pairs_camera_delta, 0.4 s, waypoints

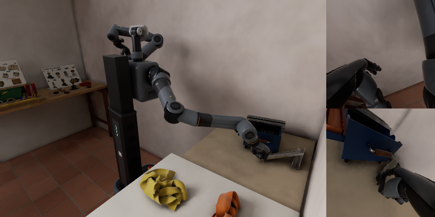R 489 272 982, -1 93 38, 98 -6 17, 0, tips 35 77 94, 30 113 120, 6 40 65, -13 37 59. L -313 -416 1572, 3 93 38, -49 34 -80, 96, tips 17 13 122, 29 -106 123, 6 -107 125, -18 -107 121. Base. Camera 1424, -4 -93 -37

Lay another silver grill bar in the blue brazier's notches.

R: position x=+2 y=+18 z=-22 rotation rx=-0.7 ry=-0.3 rz=+1.7 thumb thumb_x=+0 thumb_y=+0 thumb_z=+0 index index_x=+0 index_y=-3 index_z=+1 middle middle_x=+0 middle_y=-1 middle_z=+1 ring ring_x=+0 ring_y=+0 ring_z=+0 | L: position x=+3 y=-1 z=-3 rotation rx=+0.1 ry=-0.1 rz=+0.2 thumb thumb_x=+0 thumb_y=+0 thumb_z=+0 | base forward=+0 left=+0 turn_left=+0.0
